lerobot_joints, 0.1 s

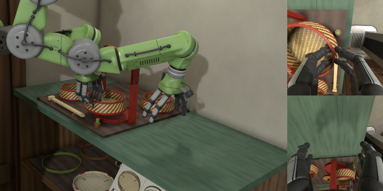R joints 36 -18 81 42 134 145 -85, 427 -392 929, 2 21 -98, -100 9 0, 126, tips 18 -74 147, 18 74 147, -18 74 147, -18 -74 147. L joints -52 -30 79 56 42 -127 97, 329 -96 895, 8 0 -100, -100 -1 -8, 0, tips 19 4 146, 18 -11 146, -18 -11 146, -18 5 145. Torso joints 747. Base. Camera -482 -1199 1405, 67 67 -33, 73 -68 8
{"right_j1.pos": 35.7, "right_j2.pos": -17.5, "right_j3.pos": 80.8, "right_j4.pos": 42.3, "right_j5.pos": 133.6, "right_j6.pos": 144.7, "right_j7.pos": -84.7, "right_grip.pos": 100, "right_thumb_x.pos": 18.4, "right_thumb_y.pos": -73.9, "right_thumb_z.pos": 146.7, "right_index_x.pos": 18.4, "right_index_y.pos": 73.7, "right_index_z.pos": 146.7, "right_middle_x.pos": -18.4, "right_middle_y.pos": 73.7, "right_middle_z.pos": 146.7, "right_ring_x.pos": -18.4, "right_ring_y.pos": -73.7, "right_ring_z.pos": 146.7, "left_j1.pos": -51.9, "left_j2.pos": -30.1, "left_j3.pos": 78.6, "left_j4.pos": 56.2, "left_j5.pos": 41.9, "left_j6.pos": -127.3, "left_j7.pos": 97.0, "left_grip.pos": 0, "left_thumb_x.pos": 18.8, "left_thumb_y.pos": 4.5, "left_thumb_z.pos": 145.6, "left_index_x.pos": 18.4, "left_index_y.pos": -10.7, "left_index_z.pos": 146.5, "left_middle_x.pos": -18.4, "left_middle_y.pos": -11.4, "left_middle_z.pos": 145.5, "left_ring_x.pos": -18.4, "left_ring_y.pos": 4.7, "left_ring_z.pos": 145.1, "t1.pos": 746.8, "forward.pos": 0.0, "left.pos": 0.0, "turn_left.pos": 0.0}

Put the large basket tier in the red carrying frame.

{"right_j1.pos": 35.7, "right_j2.pos": -17.7, "right_j3.pos": 81.0, "right_j4.pos": 42.3, "right_j5.pos": 133.6, "right_j6.pos": 144.8, "right_j7.pos": -84.8, "right_grip.pos": 100, "right_thumb_x.pos": 18.4, "right_thumb_y.pos": -73.8, "right_thumb_z.pos": 146.7, "right_index_x.pos": 18.4, "right_index_y.pos": 73.6, "right_index_z.pos": 146.7, "right_middle_x.pos": -18.4, "right_middle_y.pos": 73.6, "right_middle_z.pos": 146.7, "right_ring_x.pos": -18.4, "right_ring_y.pos": -73.6, "right_ring_z.pos": 146.7, "left_j1.pos": -48.5, "left_j2.pos": -23.5, "left_j3.pos": 72.7, "left_j4.pos": 54.1, "left_j5.pos": 37.4, "left_j6.pos": -121.9, "left_j7.pos": 90.2, "left_grip.pos": 0, "left_thumb_x.pos": 18.4, "left_thumb_y.pos": -9.7, "left_thumb_z.pos": 137.8, "left_index_x.pos": 18.4, "left_index_y.pos": 14.3, "left_index_z.pos": 133.1, "left_middle_x.pos": -18.4, "left_middle_y.pos": 8.7, "left_middle_z.pos": 134.8, "left_ring_x.pos": -18.4, "left_ring_y.pos": -15.1, "left_ring_z.pos": 133.5, "t1.pos": 746.9, "forward.pos": 0.2, "left.pos": 0.0, "turn_left.pos": 0.0}
